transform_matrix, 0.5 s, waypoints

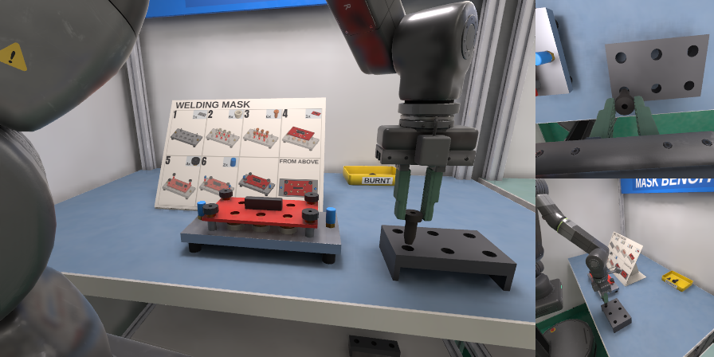R 408 -308 105, 1 0 -100, 11 -99 0, 25. Base. Camera -9 -212 265, 92 28 -28, 28 -96 -2
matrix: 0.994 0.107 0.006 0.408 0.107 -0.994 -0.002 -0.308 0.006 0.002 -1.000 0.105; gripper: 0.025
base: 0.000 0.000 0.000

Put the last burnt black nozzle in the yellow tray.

matrix: 0.979 0.076 0.189 0.529 0.076 -0.997 0.006 -0.316 0.189 0.008 -0.982 0.137; gripper: 0.000
